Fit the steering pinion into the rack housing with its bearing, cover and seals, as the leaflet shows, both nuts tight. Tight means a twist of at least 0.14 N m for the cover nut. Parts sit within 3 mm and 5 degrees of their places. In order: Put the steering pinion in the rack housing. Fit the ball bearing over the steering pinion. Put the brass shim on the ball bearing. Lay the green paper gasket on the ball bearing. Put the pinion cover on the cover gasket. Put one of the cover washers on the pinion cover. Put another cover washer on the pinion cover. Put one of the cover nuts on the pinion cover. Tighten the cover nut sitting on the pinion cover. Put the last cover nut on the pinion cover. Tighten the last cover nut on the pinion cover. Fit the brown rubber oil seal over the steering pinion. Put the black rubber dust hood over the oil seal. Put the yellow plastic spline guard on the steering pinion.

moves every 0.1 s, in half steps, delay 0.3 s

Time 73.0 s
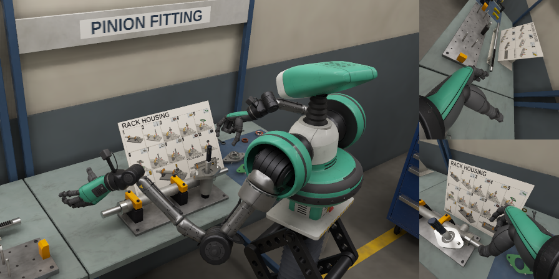C529 R540721651467587463427501568044t515506622i515585619m506544574r490540566l479539559e642708691 L417723564436530571557456569096t515512623i521394624m504394625r487393622l472396602e531742521

R537540609501506498500t499504501i501494497m500500499r500500499
R535538608500506500500t500500499i500499499m500499500r499500500
R537540609500508500500t500500499r499500500
R535540608500508500500m500500501r500500501
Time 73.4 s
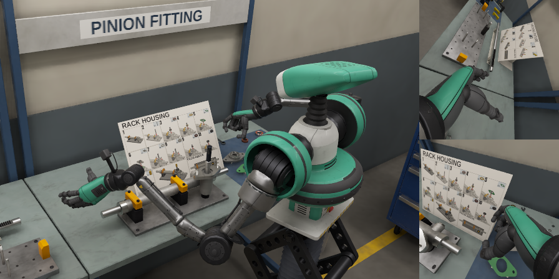C529 R547729672466587465429500571032t516515608i516579609m506544574r490540566l479539559e663696689 L417723564436530571557456569096t515512623i521394624m504394625r487393622l472396602e531742521

R535540608501506498500
R535540608501506498500
R537540609502506501500
R537540609502506501500
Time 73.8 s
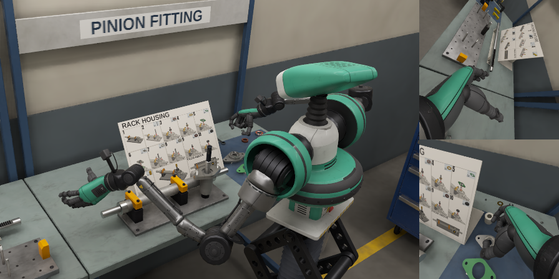C529 R555737694464587467433500574031t515515608i516579609m506543574r490540566l479539559e673685686 L417723564436530571557456569096t515512623i521394624m504394625r487393622l472396602e531742521

R539540608503508499500
R539540608501508498500
R542540607501508498500
R545538606503508499500
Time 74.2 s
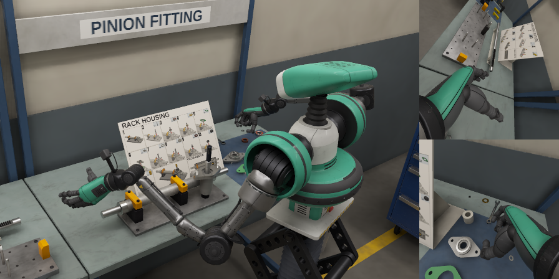C529 R562745716463588469435500576031t516515608i516579609m506544575r490540567l479539559e674683686 L417723564436530571557456569096t515512623i521394624m504394625r487393622l472396602e531742521

R548536603503508499500
R553536601503510499500
R566532591503510499500
R577530578503512499500
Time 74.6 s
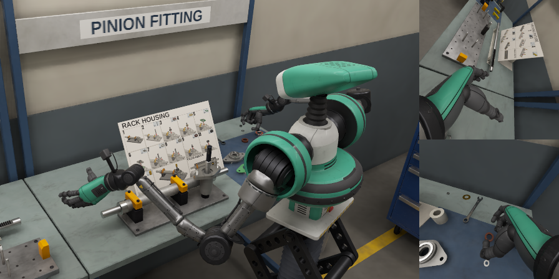C529 R571753738462588471440500580031t516515608i516579609m506544575r490540567l479539559e672688686 L417723564436530571557456569096t515512623i521394624m504394625r487393622l472396602e531742521

R571538556501512498500
R552546535501510498500
R528536515
hold
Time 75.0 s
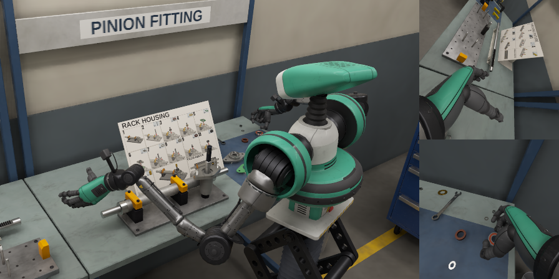C529 R583759753461588474445500583031t516515608i516579609m506544575r490540567l479539559e670693687 L417723564436530571557456569096t515512623i521394624m504394625r487393622l472396602e531742521

hold
hold
hold
R500500500
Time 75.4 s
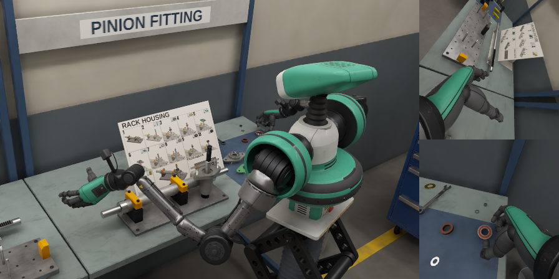C529 R590766758461589476448500586031t516515608i516579609m506544575r490540567l479539559e670695686 L417723564436530571557456570096t515512623i521394624m504394625r487393622l472396602e531742521

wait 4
R489512495
R482524492e488512503
R484530493
R492522499
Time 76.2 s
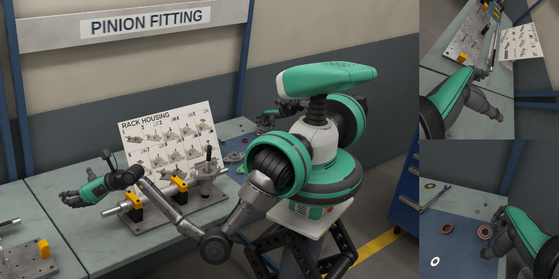C529 R590766758461589476448500586031t516515608i516579609m506544575r490540567l479539559e670695686 L417723564436530571557456569096t515512623i521394624m504394625r487393622l472396602e531742521

R498516499
hold
hold
hold
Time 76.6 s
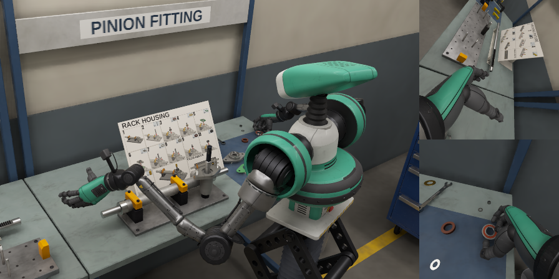C529 R587771757461589476448500586031t516515608i516579609m506544575r490540567l479539559e667698687 L417723564436530571557456570096t515512623i521394624m504394625r487393622l472396602e531741521

Rt501504499i501496499
hold
Rt501504499i501496499
Rt501505500i501495500
Ri500495500
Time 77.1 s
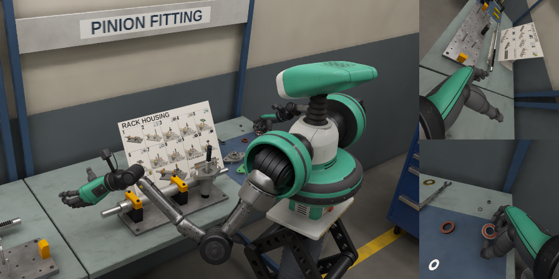C529 R587772757461589476448500586030t516516607i516578609m506544575r490540567l479539559e667698687 L417723564436530571557456569096t515512623i521394624m504394625r487393622l472396602e531741521

Rt499499500i500495500
Rt500501499i500498499m500500499r500500499
Rt500504498i501495498m500500497r500500497l500500498
Rt501509498i501494497
Rt500507498m500500497r500500497l501500497
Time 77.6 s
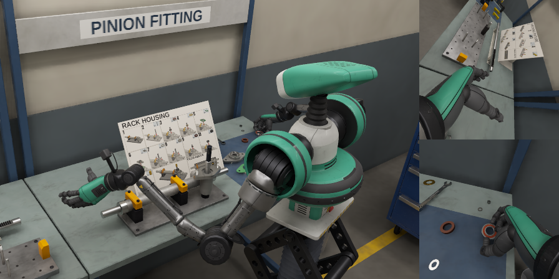C529 R587771757461589476448500586023t517520607i516572608m506544575r490540567l479539559e667698687 L417723564436530571557456569096t515512623i521394624m504394625r487393622l472396602e531741521

Rt500509498i501491497m500500497r500500497
Rt500508498i501492498m500500497r500500497l501501498
Rt500505499i501495499m500500497r500500497l500500498
Rt500504499i501496499m500500497r500500497l500500498
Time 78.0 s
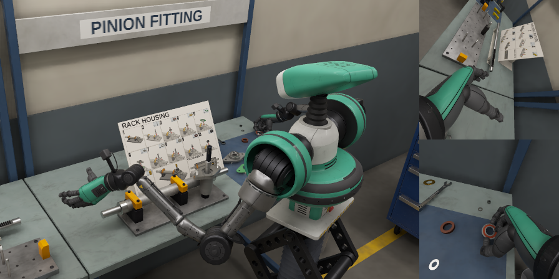C529 R587772757461589476448500586023t517520607i517572608m506544571r490540563l479539557e667698687 L417723564436530571557456569096t515512623i521394624m504394625r487393622l472396602e531741521

Rm500500497l500500498
Rm500500497r500501498
R500494500m500501498l500501499
R500486500
R500476500r499502499
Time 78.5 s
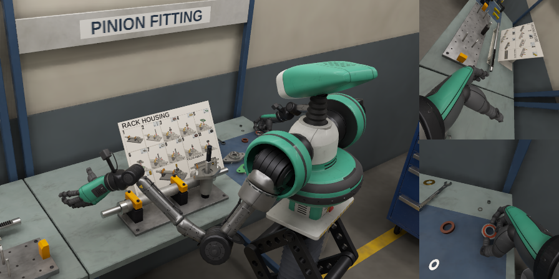C529 R587771757461589476448500586023t517520607i517572608m506544567r490540560l479539554e667698687 L417723564436530571557456569096t515512623i521394624m504394625r487393622l472396602e531741521

R499468497
R491452487500496500500
R476442471500494500500t500505498i500495498l500501500
R454450446500488500500t500506498i500494498m500500499r500501499l500501499
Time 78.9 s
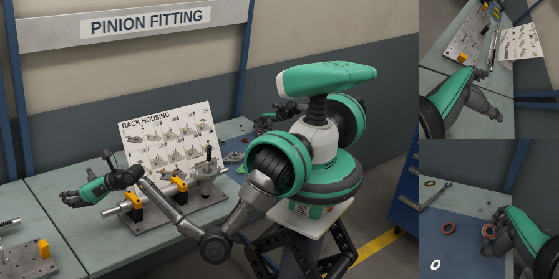C529 R587769757461589476448500586023t517520607i517572608m506545565r490541558l479540553e668697687 L417723564436530571557456570096t515512623i521394624m504394625r487393622l472396602e531741521

R434468422500484500500t500507498i501493498
R427476408500482500500i501492497m500500498r500501498
R428474406500484500500t500508498i501491497l500500499
R436468403500486500500
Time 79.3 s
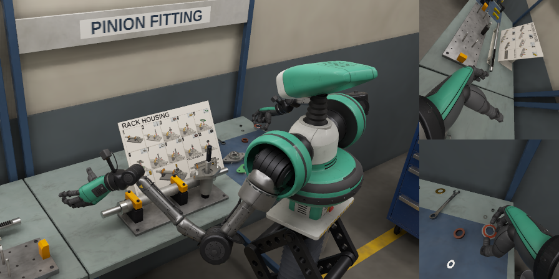C529 R583760752462589475445500583023t517520607i517572608m506545565r490542558l478541553e671691687 L417723564436530571557456570096t515512623i521394624m504394625r487393622l472396602e531741521

R442462399500486500500
R447456399500484500500
R451454399500484500500t501509497
R454452398500482500500
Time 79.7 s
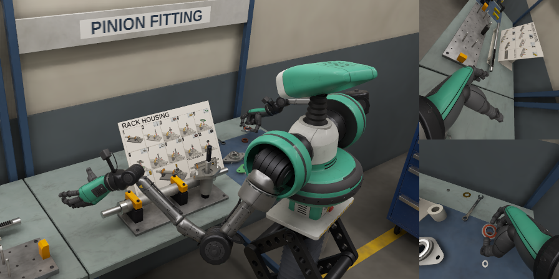C529 R568755733465589471436500577023t516520607i517572608m506545563r490543556l478542551e671689687 L417723564436530571557456570096t515512623i521394624m504394625r487393622l472396602e531741521

R456450399500482500500
R458448398500482500500
R461450397500482500500
R463446398500484500500
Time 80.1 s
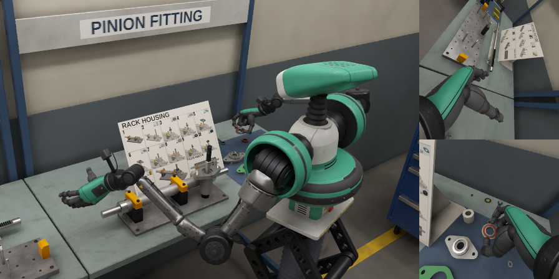C529 R558746713469589468428500569023t517520607i517572608m506545563r490543556l478541551e671688687 L417723564436530571557456570096t515512623i521394624m504394625r487393622l472396602e531741521

R463446398500484500500
R465446398500484500500e459528512
R465446398500484500500e448530514
R465446398498486499500
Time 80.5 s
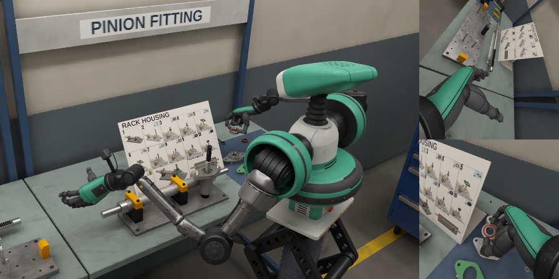C529 R549736692473590465420500560023t517520607i517572608m506545563r490543556l478541551e667691688 L417723564436530571557456570096t515512623i521394624m504394625r487393622l472396602e531741521

R463446398500486500500
R463446398500486500500
R464446396500484500500
R465444397500484500500
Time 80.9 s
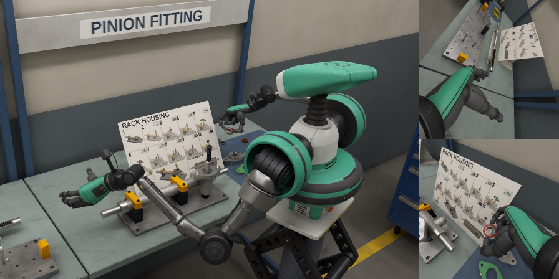C529 R542725671477590462415500552023t517520607i517572608m506545563r490543556l478541551e657698691 L417723564436530571557456570096t515512623i521394624m504394625r487393622l472396602e531742521

R465446398500486500500
R465454398500486500500
R465466398500488500500
R469488409500492500500e410498481
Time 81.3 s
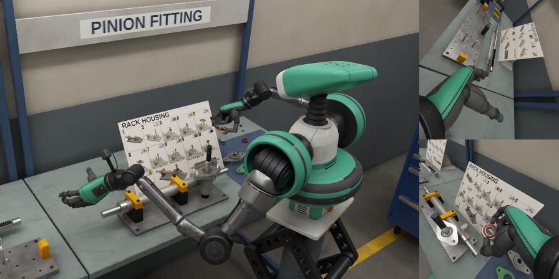C529 R534714650481590460410500543023t517520607i517572608m506545563r490543556l478541551e638704693 L417723564436530571557456570096t515512623i521394624m504394625r487393622l472396602e531742521

R475506425
R485510456
hold
hold
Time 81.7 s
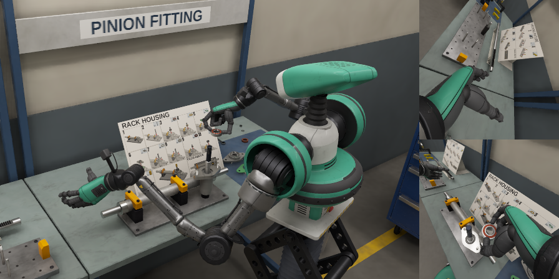C529 R528707633484590459407500536023t517520607i517572608m506545563r490543556l478541551e616705690 L417723564436530571557456570096t515512623i521394624m504394625r487393622l472396602e531742521

hold
hold
hold
hold
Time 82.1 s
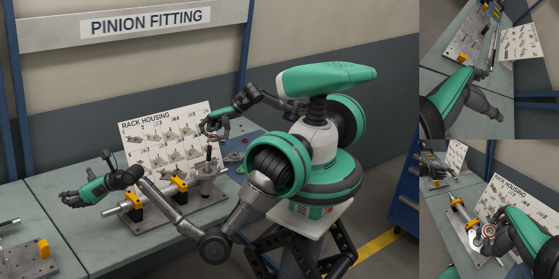C529 R525709625484590459406500535023t517520607i517572608m506545563r490543556l478541551e611705688 L416723564436530571557456569096t515512623i521394624m504394625r487393622l472396602e531742521

hold
hold
R495502487t499508498
R490506474
R485508465
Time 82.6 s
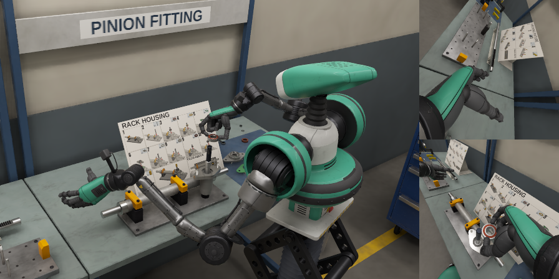C529 R525709625484590459406500535023t517520607i517572608m506545563r490543556l478541551e612705688 L417723564436530571557456569096t515512623i521394624m504394625r487393622l472396602e531742521

R486508467
R492508479
R499508493
R502512501
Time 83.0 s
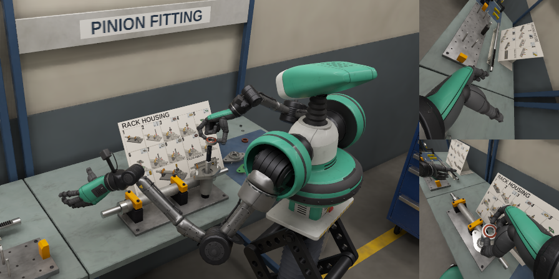C529 R523710620485590459406500535023t516520607i517572608m506545563r490543556l478541551e608706686 L417723564436530571557456570096t515512623i521394624m504394625r487393622l472396602e531742521

R501516503
R500534500
R500552500
R500564500
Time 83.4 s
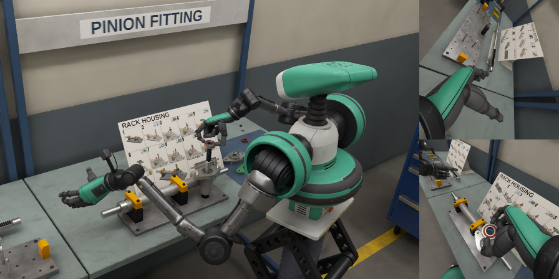C529 R522712618484590459406500535023t516520607i517572608m506545563r490543556l478541551e606707685 L417723564436530571557456569096t515512623i521394624m504394625r487393622l472396602e531742521

R500566500
R500568500
R500568500e528522497
R500564500
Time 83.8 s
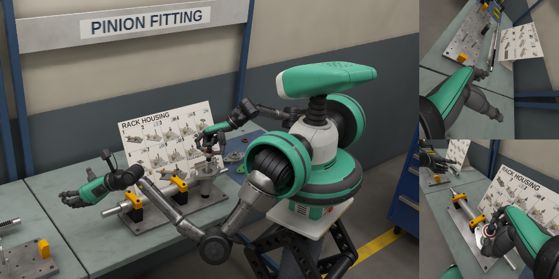C529 R522723618484590459406500535023t516520607i517572608m506545563r490543556l478541551e610711685 L417723564436530571557456569096t515512623i521394624m504394625r487393622l472396602e531742521

R500556500
R502542501
R502524501
R500512500
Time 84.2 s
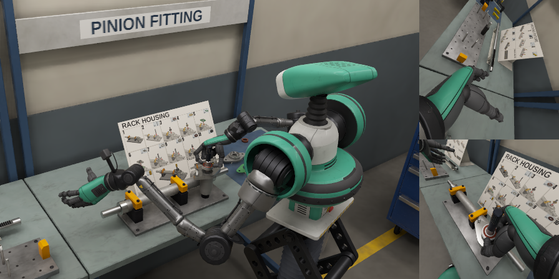C529 R522736618485590459406500535023t516520607i517572608m506545563r490543556l478541551e615716684 L417723564436530571557456569096t515512623i521394624m504394625r487393622l472396602e531742521

R498506499498502499500
hold
R500506500
hold
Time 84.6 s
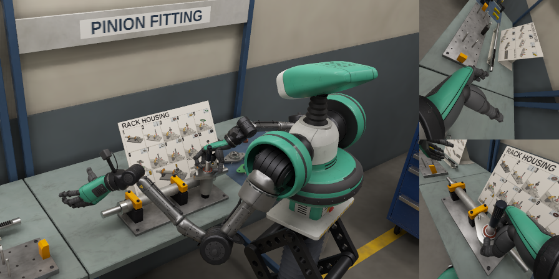C529 R522740618484590459406499535023t516520607i517572608m506545563r490543556l478541551e617718683 L417723564436530571557456569096t515512623i521394624m504394625r487393622l472396602e531742521

Rt501516495i503485493m500500501r500499501l501500501
R500508500t503525491i505477488
R500512500t503529488i505473485
R499518497i503473485r500501499
R498522495t503529488m500500499l500500499
R497526497
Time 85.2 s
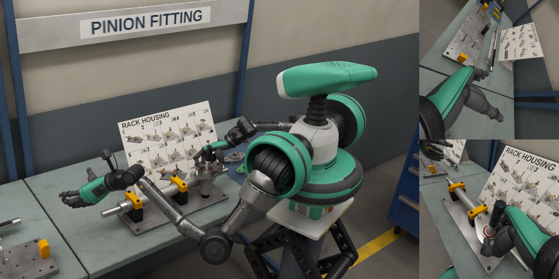C529 R522740619484590459407500536023t517520606i519572608m506545563r490542557l478541552e617719683 L417723564436530571557456569096t515512623i521394624m504394625r487393622l472396602e531742521

R498526499501500498500
hold
hold
R498514499
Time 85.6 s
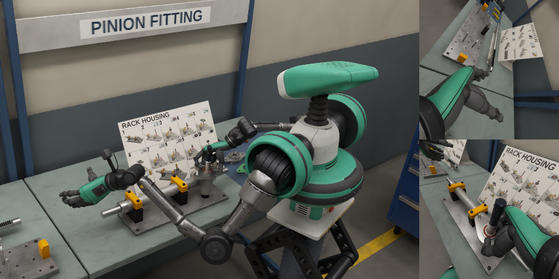C529 R522741618483589458407499535022t515521605i519573608m506545563r490543556l478541551e618719683 L417723564436529571557456569096t515512623i521394624m504394625r487393622l472396602e531742521

R498502499
R496494498
R498492499
R498492499
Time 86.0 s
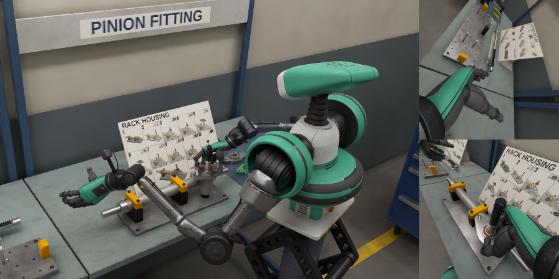C529 R523741618483589459406499535022t516521605i519573608m506545563r490543556l478541551e618719683 L417723564436529571557456569096t515512623i521394624m504394625r487393622l472396602e531742521

R498492499
hold
hold
R498496499t503516495i502484493
